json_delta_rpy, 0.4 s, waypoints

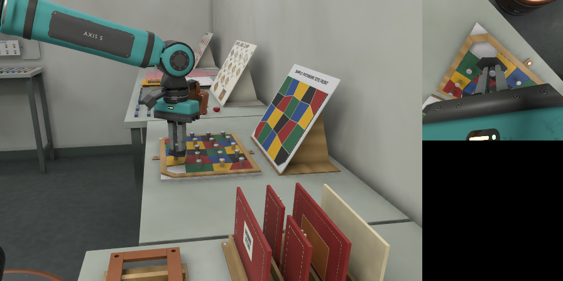R 502 274 65, 0 1 -100, -94 34 0, 13. Camera 744 -624 383, -16 94 -31, 99 17 -1

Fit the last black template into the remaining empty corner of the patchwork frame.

{"arm": {"position": {"x": 3.2, "y": -31.1, "z": -25.4}, "rotation": {"roll": -0.5, "pitch": 0.0, "yaw": 6.7}, "grip": 0.00}}
